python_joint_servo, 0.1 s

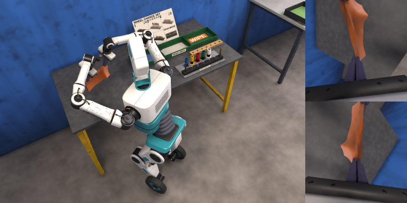R joints 122 32 -93 94 -84 91 -24, 531 -139 1067, 41 -1 -91, 91 -7 41, 2. L joints 116 19 -86 84 -89 94 151, 545 53 1064, 41 -2 -91, -91 8 -41, 3. Torso joints 261. Base. Camera -626 846 2264, 39 -52 -76, -85 -52 -8
right.servo_j([2.134, 0.563, -1.622, 1.641, -1.460, 1.596, -0.426])
right.gripper.move(0.002)
left.servo_j([2.019, 0.329, -1.493, 1.469, -1.548, 1.639, 2.629])
left.gripper.move(0.003)
torso.move(0.261)
base.move(0.000, 0.000, 0.000)

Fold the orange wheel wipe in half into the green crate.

right.servo_j([2.144, 0.598, -1.618, 1.649, -1.494, 1.587, -0.501])
right.gripper.move(0.000)
left.servo_j([2.045, 0.304, -1.493, 1.490, -1.576, 1.637, 2.726])
left.gripper.move(0.000)
